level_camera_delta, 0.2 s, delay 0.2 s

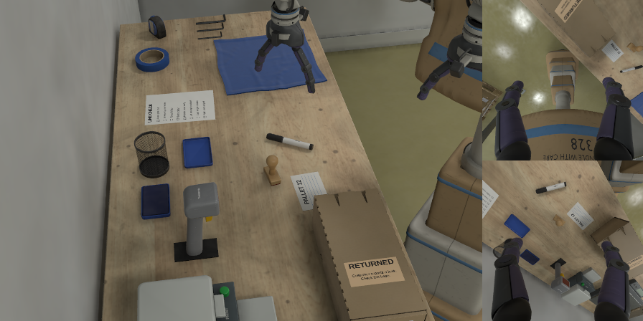R 70 783 1117, 0 100 0, 79 0 -62, 126, tips 0 -74 146, 0 74 147. L 375 672 846, 0 100 0, -79 0 62, 126, tips 0 75 146, 0 -74 147. Camera 1098, -3 68 73, 100 4 0

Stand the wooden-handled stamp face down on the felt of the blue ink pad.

R500539500500500500500 L500539500500500500500
